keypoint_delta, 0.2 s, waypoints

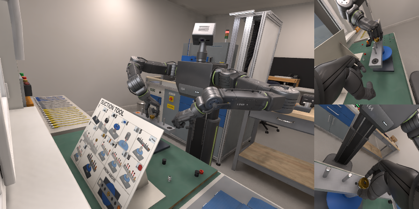R -3 296 830, 0 100 0, 95 0 33, 21, tips 13 16 105, 12 63 105, 6 36 62, -8 33 55, -18 33 50. L 135 291 677, 6 96 26, 97 0 -23, 17, tips 14 -19 90, 14 -60 92, 5 -37 62, -8 -34 55, -18 -33 50. Base. Camera 1273, 2 27 96, 100 -8 0

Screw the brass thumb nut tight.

R501501499508499502491499496t500505500i501490500m500500500l500500500 L500500500505500499496500501t499500500m500500500r500500500l500500500 B500500500
